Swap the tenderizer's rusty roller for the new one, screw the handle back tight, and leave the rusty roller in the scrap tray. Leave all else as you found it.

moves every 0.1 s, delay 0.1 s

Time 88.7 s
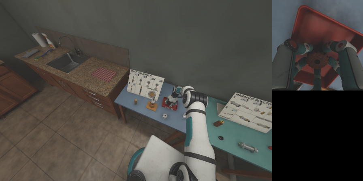C552 R602737387500600500424500435048t500469645i528491645m519525646r480526646l469490646e580606314

R500483499t500487501i513496501m507510500r493510500l489496500
R500476499t500486502i514495502m508511501r493511501l487495501
R502473497t500487501i514495501m508511501r493510500l488496501
R509477489500502500500t500489500i512496500m507510500r494509500l489496500
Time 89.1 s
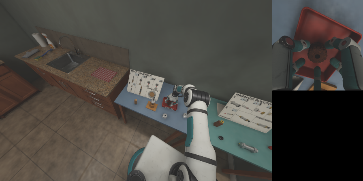C552 R602729387500600500424500435072t500455647i541487646m525535646r474535647l458486646e580598312

R518483480500504500500i509497500m505507500
R528489471500506500500r497504500
R536494464500508500500
R538498460500508500500l499500500
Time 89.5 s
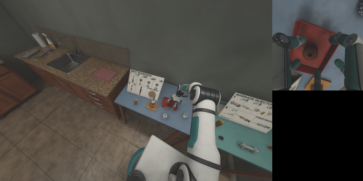C552 R611723377501600500419500441090t500447646i551484646m531543646r469543646l449483646e586588307

R537499460500509500500
R536501461500509500500
R535501462500509500500
R530502466499508500500
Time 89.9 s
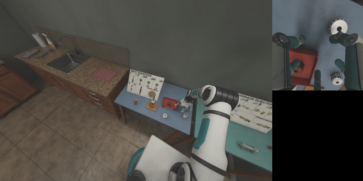C552 R625723363500600500413501451091t500447646i551483646m531543646r468543646l449483646e594584302

R524501473499506500500
R515500481500504500500
R509499489500503500500
R505499495
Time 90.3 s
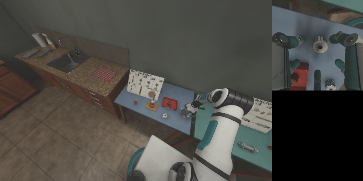C552 R636724351500600500408500460091t500447646i551483646m531543646r468543646l449483646e601582297

hold
hold
hold
hold
R498506497t500501500i499500500m499499500r501499500l501500500
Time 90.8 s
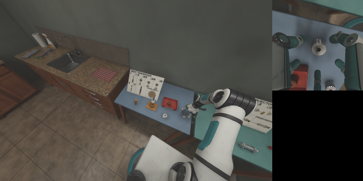C552 R637724350500600500408500461091t500447646i551483646m531543646r468543646l449483646e601582297

R497514496t500505500i495502500m497496500r503496500l505502500
R497524497t500508500i492503500m495493500r505493500l508503500
R499528498t500511500i490503500m494491500r507491500l510503500
R500524498t500511500i489504500m493491500r507491500l511503500
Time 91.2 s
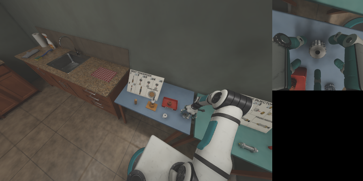C552 R636730349500600499408500461083t500451646i548485646m529540646r471540646l453485646e602586299

R501515499t500511500i489503500m493491500r507491500l511503500
R500506499t500511500i489503500m493491500r507491500l511504500
Rt500511500i489503500m493491500r507490500l511504500
Rt500511500i489504500m493490500r507490500l511504500
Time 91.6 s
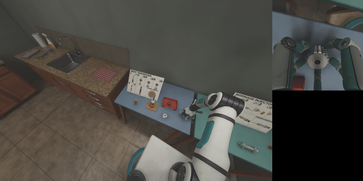C552 R636738349500600499408500461057t500464646i535488646m521530647r478530647l465488646e603592300

Rt500503499i496502498m497496498r503496498l505501498
Rt500514493i480507490m487482489r513482489l521507489
Rt500527483i465511476m478469474r522469474l536512475
R501494499t500532479i459513469m474464467r526464467l542514468
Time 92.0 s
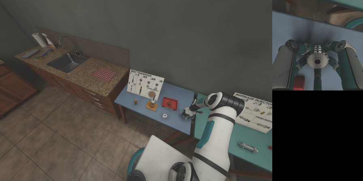C552 R636738349500600500408500461044t500470646i528490646m518524646r482524646l471490646e603592300

R501487499
R500478499i461514470
R500471499t500530481m475465469r524464469l540514470
R500474499
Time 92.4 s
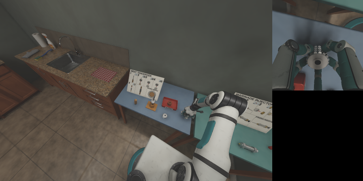C552 R636733349500600500408500461042t500472645i527490645m517524645r484524645l472491645e602588299

R500483499
R501491499
hold
hold
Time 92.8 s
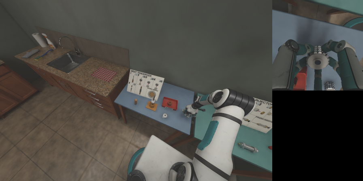C552 R636726349500600500408500461042t500472645i527490645m517524645r484524645l472491645e601582297

hold
R493496501500499500500
R484492505500497500500
R473485509500494500500i462515471r523463469
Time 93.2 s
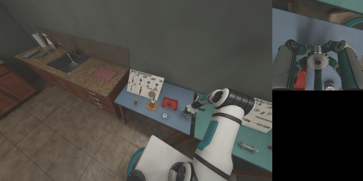C552 R634725350500600499408500460042t500472645i527490645m517524645r484524645l472491645e600582297

R463479511500492500500
R460474512500492500500
R461471511500492500500
R463468511500492500500
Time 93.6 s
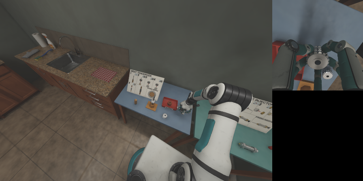C552 R619716355501600499414500450042t500472645i527491645m517524645r483524645l472490645e591574298

R464467512500492500500
R463466512500492501500m475465468r523463468l539515470
R462466511500491501500
R461467511500491501500
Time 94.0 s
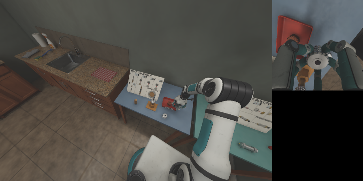C552 R600700362501600500422500438042t500472645i527491645m517524645r483524645l472491645e577562296

R461468512500492500500
R462469513500492500500
R463470514500492501500
R460472513500491501500
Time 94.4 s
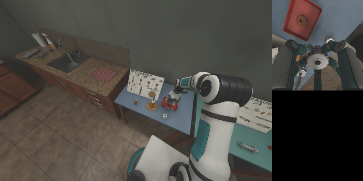C552 R585688367501600500429500429042t500472645i527491645m517524645r483524645l472491645e570557293

R456474513500491500500
R455477515500491500500
R456482515500491501500m476464468l539516469
R459490514500492501500
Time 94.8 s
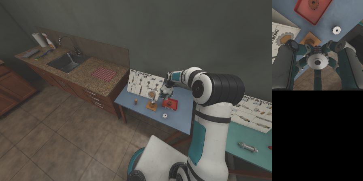C552 R563677375501600500441500419042t500472645i527491645m517524645r483524645l472491645e559554292

R464496511500493501500
R472500508500494501500
R480502506501496500500
R487503503501497500500
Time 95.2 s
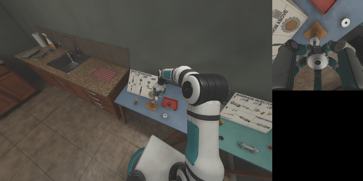C552 R550678379501600500449500414042t500472645i527491645m517524645r483524645l472491645e553557295

R491502501
hold
R499499499
Rl539517470
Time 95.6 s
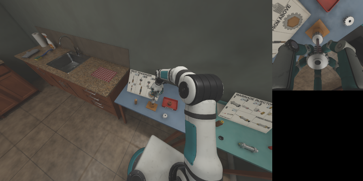C552 R548679380501600500450500414042t500472645i527491645m517524645r483524645l472491645e552558296

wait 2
R500500498
R500502497
R501504497
R501505498
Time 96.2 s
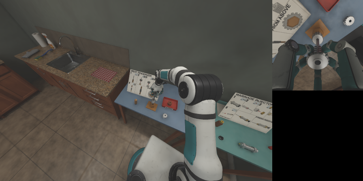C552 R548679380501600500450500414042t500472645i527491645m517524645r483524645l472491645e552558296

R501506499
R501506499
R500507498i462515471r522462468
R500507498
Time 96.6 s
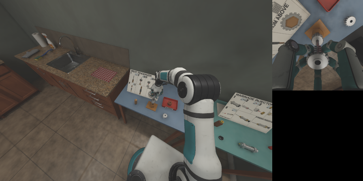C552 R548683380500600500450500414042t500472645i527491645m517524645r483524645l472491645e552560297

R500506498
R501503499
R501501499
hold
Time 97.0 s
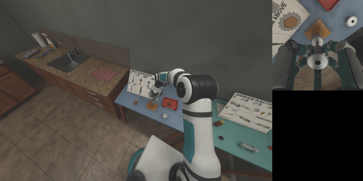C552 R548686380501600500450500414042t500472645i527491645m517524645r483524645l472491645e552561299

R500498498
hold
R500499498
R500505499
R500513499
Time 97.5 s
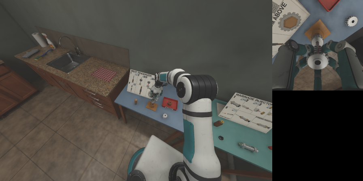C552 R548686380500600500450500414042t500472645i527491645m517524645r483524645l472491645e552561299

R500521499
R500526498
R500524497
R500520497i463516472l539518470
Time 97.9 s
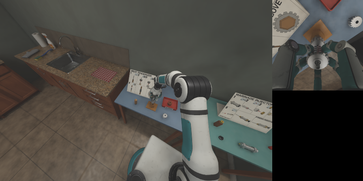C552 R548697380501600500450500414042t500472645i527491645m517524645r483524645l472491645e552568303

R501513498
R501507498
R501503498
hold
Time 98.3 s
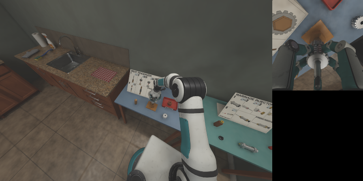C552 R548703380500600500450500414042t500472645i527491645m517524645r483524645l472491645e552570305

hold
Rt500523487i470512480m481470478r519470478l531513479
R500499499500501500500t500508497i489505495m493489495r506488495l512505495
Rt500499500i500500501m500500501r500500501l500500501
Ri501500500m500501500r499500500l499500500
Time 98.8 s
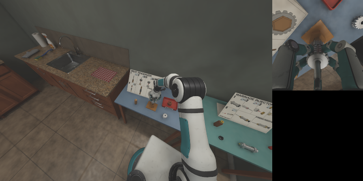C552 R548703380500600500449500414042t500472645i527491645m517524645r483524646l472491645e552571305

hold
R501499498t500500499i500500499m500500499r500500499l500500499
R501491499t500498499i502500499m501501499r499501499l498500499
R500481500t500492500i507498500m505505500r496506500l494498500
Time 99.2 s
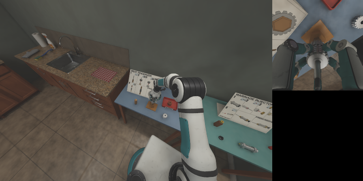C552 R548702380500600500449500414048t500469645i530490645m518527646r481527646l469490646e552570304

R500467500t500487501i512497501m508510500r492510500l488497500
R500458499t500486502i513496502m509511501r491511501l487496501
R501458498t500487501i513496501m508510501r492510501l488496501
R502464496t500488501i512496501m507509501r493509501l489496501
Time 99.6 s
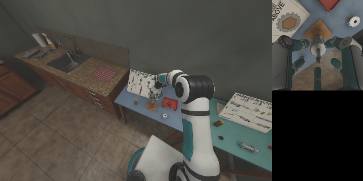C552 R548688380500600500449500414072t500456646i541487646m526536646r474536646l458487646e552564300

R509471490500501500500t500492500i509497500r495506500
R517478481500503500500m503504500
R527488470499505500500
R533498464499507500500r500501500
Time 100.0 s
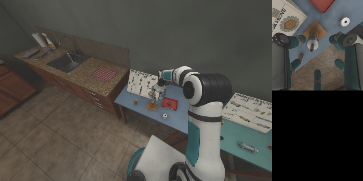C552 R553677375500600500446501416091t500446647i551484647m531543647r468543647l450484647e554555293

R535511464500507500500
R532523466500507500500
R527534470500506500500
R522540475500505500500
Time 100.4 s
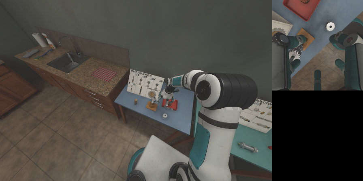C552 R567684360500600500438500422091t500446646i551483647m532543647r469543647l449484647e560550287

R519543478500505499500
R517544481500504499500
R515546483500503500500
R514547485500503500500
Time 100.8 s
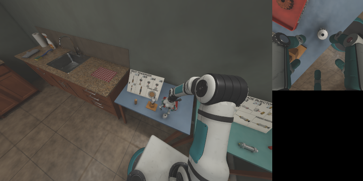C552 R575704352500600500433500426091t500446646i551483647m532543647r469543647l449484647e565556293

R510542488500503500500
R506534492
R504522496501501499500
R502513497
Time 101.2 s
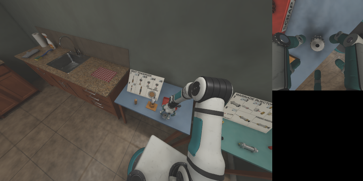C552 R579721347500600499430499428091t500446646i551483647m532543647r469543647l449484647e570567301

R501505497
R501501498
hold
hold
R500506499t500502500i498500500m499499500r501498500l502500500
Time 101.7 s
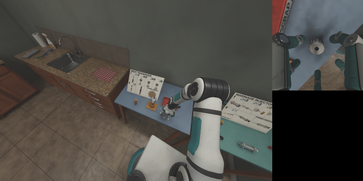C552 R580724347501600500430500429091t500446646i551483647m532543647r469543647l449484647e571570303

R501515500t500505500i495502500m497496500r503496500l505501500
R501524500t500508500i492503500m495493500r505493500l508503500
R500528499t500510500i490503500m493491500r506491500l510504500
R500523498t500511500i489503500m493490500r507490500l511504500
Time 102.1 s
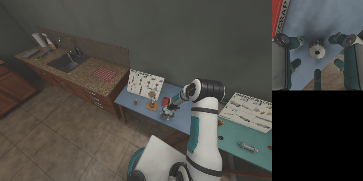C552 R580730348501600500430500429084t500450647i548485647m529540647r471540647l453485647e571575306

R500514499t500512500i488504500m493490500r507490500l512504500
R500506499t500512500i488504500m493490500r507490500l512504500
Rt500512500i488504500m493490500r507490500l512504500
Rt500511500i489504500m493490500r507491500l511503500
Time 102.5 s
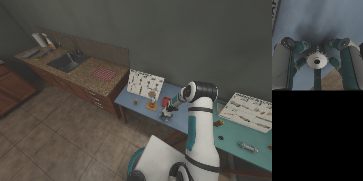C552 R580738347501600500430500429056t500465647i535489647m521529647r479529647l466489647e572581309

Rt500507497i489504495m493490495r507490495l512504495
Rt500519489i474508484m482477483r517476483l528509483
Rt500528482i464512473m476468471r524467471l539512471
R501494499t500524486i469510480m479472478r521472478l535511477
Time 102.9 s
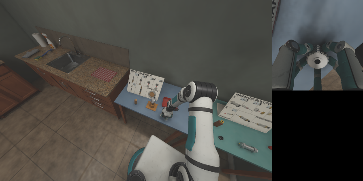C552 R580738347501600500430500429044t500470646i527491646m518524647r482524647l471491647e572581309

R501487499t500527484i466511477m477470475r523469474l538512473
R500477499t500530481i463513472m475468470r525466469l541513468
R500471499t500531480i461513470m473467468r526465467l543513466
R500475500
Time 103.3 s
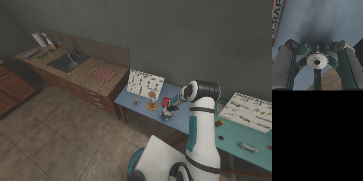C552 R580731347501600500430501429042t500471645i526491645m518523646r482524646l472492646e571574306

R500483500l543512466
R500491499i462513471
hold
hold
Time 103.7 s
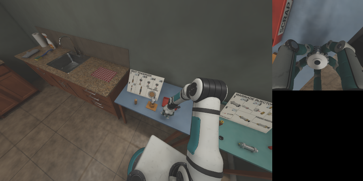C552 R580726348501600500430500429042t500472645i526491645m518523646r482524646l472492646e571571304

hold
hold
R499492500
R497483502500499500500
R493469505500498500500
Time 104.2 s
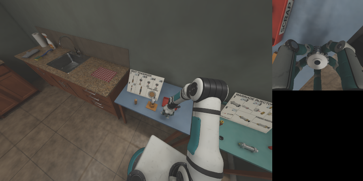C552 R579722349501600500430500428042t500472645i526491645m518523646r482524646l472492646e570569302

R490459507500497501500
R488453510500497501500m472467468l543511466
R487452512500497500500
R485452515500496500500
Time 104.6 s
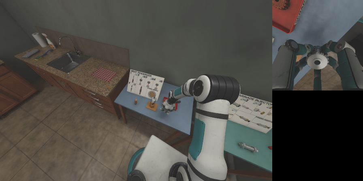C552 R575706353500600500433500426042t500472645i526491645m518523646r482523646l472491646e567560297

R483454517500496500500
R482456519500495500500
R480459522500495500500
R476465525499494500500
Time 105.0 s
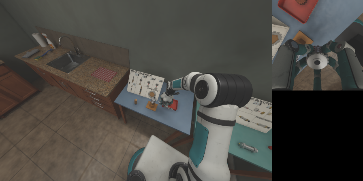C552 R567686361501600500439501421042t500472645i526492645m517523646r482523646l472491646e561552289

R473472527500493501500
R473483527500494501500
R475491525500495500500i462512472m472468469
R480498519500496500500
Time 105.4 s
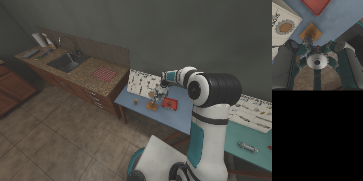C552 R554676375501600499447500415042t500472645i526492645m517523646r482523646l472491646e555554292

R485502513500497500500
R489504508501498501500
R492503505501499501500
R496500502
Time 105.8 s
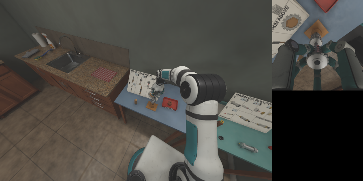C552 R549678379500600500450500414042t500472645i526492645m517523646r482523646l472491646e553557295

hold
hold
hold
R500500498
R499502498
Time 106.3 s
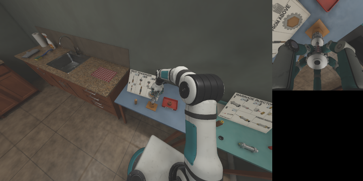C552 R548678380500600500450500414042t500472645i526492645m517523646r482523646l472491646e553558295

R500504499
R501506499
R501508499i462511473m471468469r527465466l543512465
R500508499
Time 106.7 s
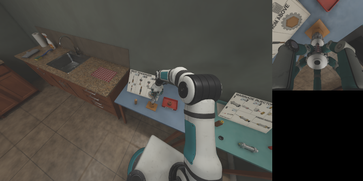C552 R548682380500600500450500414042t500472645i526492645m517523646r482523646l472491646e552560297

R500507499
R500506498
R500505498
R500503498
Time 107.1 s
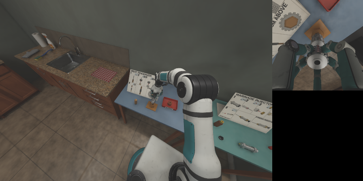C552 R548685380500600500450500414042t500472645i526491645m517523646r482523646l472491646e552561298

R500501499
hold
hold
hold
R500503498
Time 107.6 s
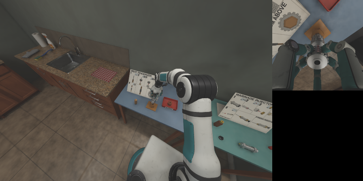C552 R548686380500600500450500414042t500472645i526491645m517523646r482523646l472491646e552562299

R500509498
R500513498
R500514498
R500510498
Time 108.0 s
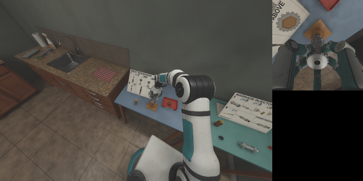C552 R548691380500600500450500414042t500472645i526491645m517523646r482523646l472491646e552565301

R500505498i463511474m471469469r528465466l544511465
R501502498
hold
hold
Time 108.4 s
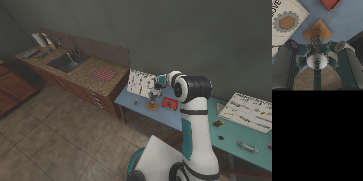C552 R548694380500600500450500414042t500472645i526491645m517523646r482523646l472491646e552565302

hold
Rt500516492i479506490m483482488r517480486l526507486
R500500498500501499500t500499500i499500500m500499500r500499500l501500500
Ri501500500m500501500r500500501l500500501
Rr500501500l500500499
Rt500500499m500500499l500500499
